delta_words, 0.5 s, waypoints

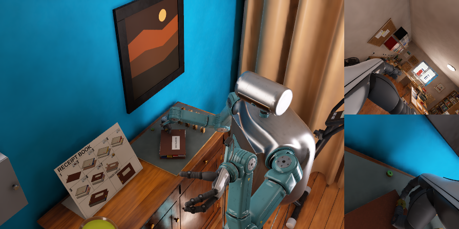R -73 1297 1603, 0 100 0, -40 0 92, 7, tips 17 31 107, 20 61 109, 7 45 63. L 17 728 636, -99 0 -11, -11 0 99, 96, tips 15 12 123, 21 -106 124, 4 -106 125. Base. Camera 1339, -2 59 81, 100 3 0

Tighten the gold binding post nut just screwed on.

R down 2 near 2 cw 27 close 7t504515492i501484491m500500500 L near 1 tipaway 0 B500500500
